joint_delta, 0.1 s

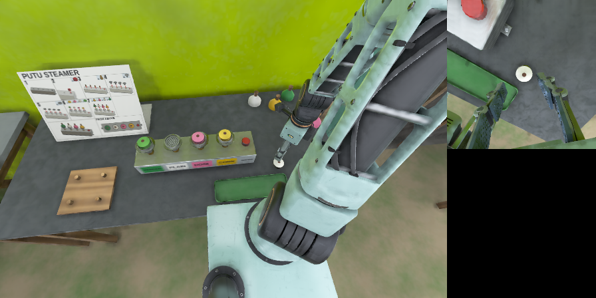R joints 30 19 6 140 -5 21 -69, 312 -124 921, 0 1 -100, 75 -66 0, 61. Torso joints 411. Base. Head -4 60. Camera -14 129 1530, 50 -4 -87, -8 -100 0

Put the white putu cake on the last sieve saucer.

R482578470500477419530500 B500500500
